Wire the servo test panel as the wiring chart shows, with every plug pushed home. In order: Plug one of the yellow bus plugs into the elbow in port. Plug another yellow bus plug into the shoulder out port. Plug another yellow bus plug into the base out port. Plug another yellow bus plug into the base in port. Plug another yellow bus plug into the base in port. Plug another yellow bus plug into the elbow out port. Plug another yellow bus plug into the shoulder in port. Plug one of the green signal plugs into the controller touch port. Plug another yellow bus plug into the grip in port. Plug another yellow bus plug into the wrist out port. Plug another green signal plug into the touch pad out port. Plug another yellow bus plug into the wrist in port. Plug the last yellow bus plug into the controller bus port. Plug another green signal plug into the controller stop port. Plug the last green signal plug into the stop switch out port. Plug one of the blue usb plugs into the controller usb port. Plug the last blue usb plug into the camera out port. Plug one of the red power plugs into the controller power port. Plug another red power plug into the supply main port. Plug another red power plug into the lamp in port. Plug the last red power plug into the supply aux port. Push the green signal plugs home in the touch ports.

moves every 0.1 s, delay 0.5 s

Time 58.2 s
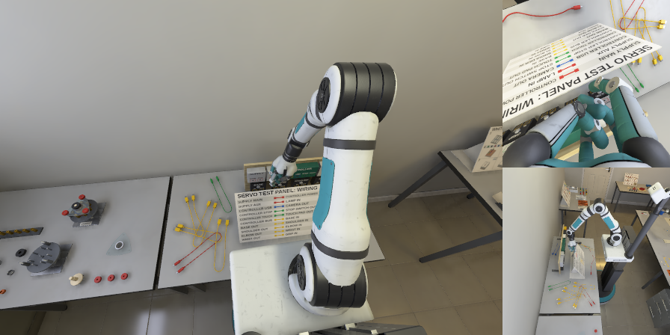C553 R534690376477595479456509589024t500531589i519494646m499492626r488516647l516505606e548548327

R501509494493488498500
R501505496497494499500
R501501498
hold
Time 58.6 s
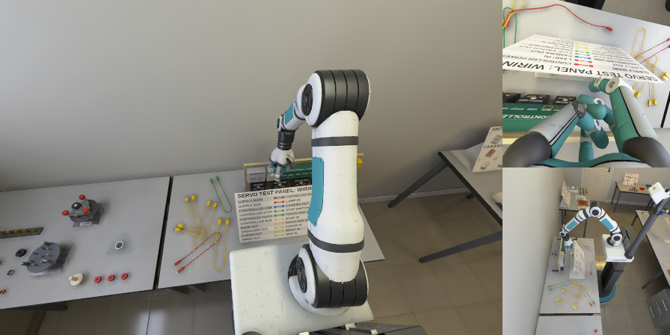C553 R537688380497592461420521556024t500532590i519494646m499492626r488516647l516505606e544554334

hold
hold
R502510493
R503520487499501499500
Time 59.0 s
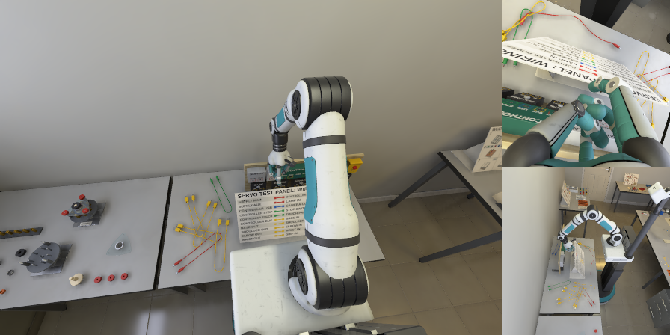C553 R538691379506588454412527540024t500531589i519494646m499492626r488516647l516505606e541560339

R503523486
R503519488500501500500
R502510493
R501503497
hold
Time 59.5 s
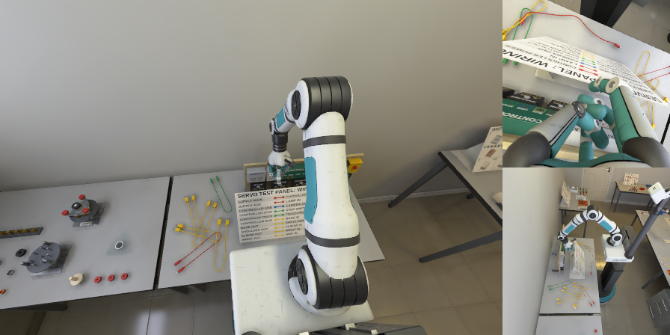C553 R538693378506589454413527540024t500532589i519494646m499492626r488516647l516505606e541560340

hold
hold
Ri489503498r507490497
hold
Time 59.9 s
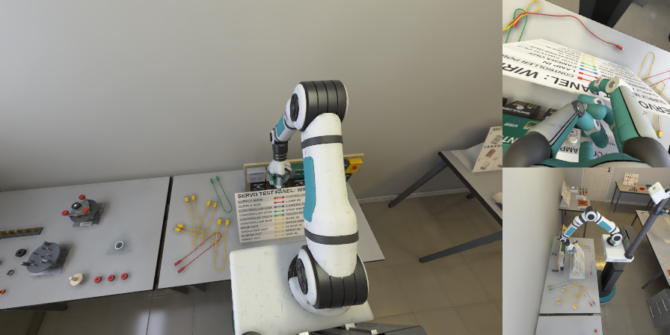C553 R539701373506588453413528541024t500531590i519494646m499492626r488516647l516505606e541564342

Ri488504498r508490497
Ri488504496r507490496
Ri486505494
Ri485505492r505493496
Rr509490492
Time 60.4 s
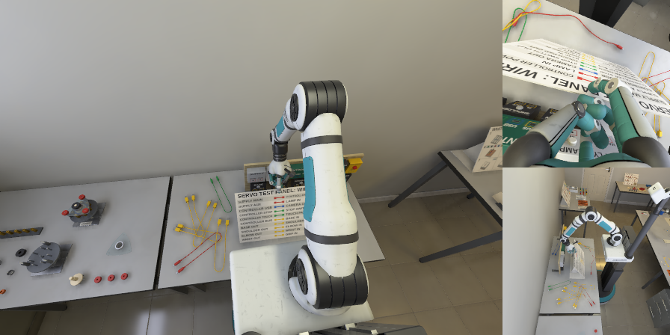C553 R539701373506588453413528541021t500532589i515495646m499492626r491513646l516505606e541564342

R502500499r512487489
Rr514488488
Rr515488486
Ri487507491r517488485
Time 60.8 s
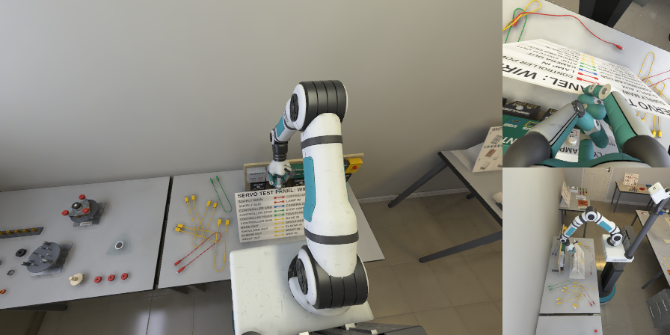C553 R539701374506588453413528541015t500531589i508497646m499492626r495505644l516505606e541564342

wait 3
R501500496
R502500492
R502500488
R503500485501500501500
R504500480
R504500476
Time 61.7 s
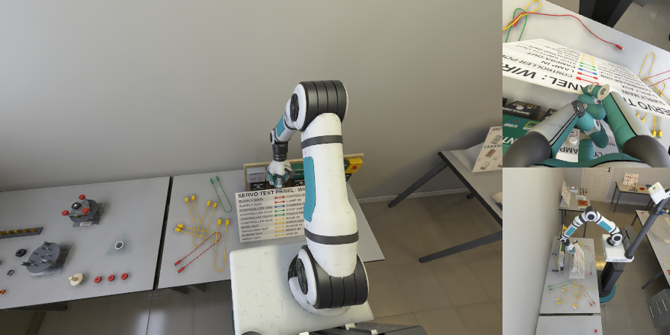C553 R539701373506588453413528541014t500531590i507496646m499492626r496503644l516505606e541564342

R504500476
R504500477
R504500479
R504500483
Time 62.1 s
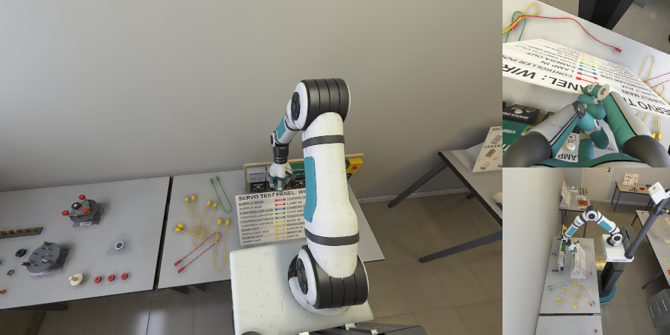C553 R539701369506588453413528541014t500532589i507495646m499492626r496503644l516505606e541561340

R503500487
R502500491
hold
hold
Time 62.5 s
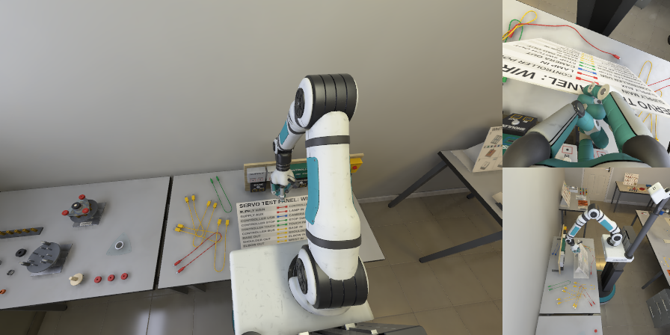C553 R541701360505588454413527542014t500532590i507495646m499492626r496503644l516505606e542557337

hold
hold
hold
Ri510497501r494508501
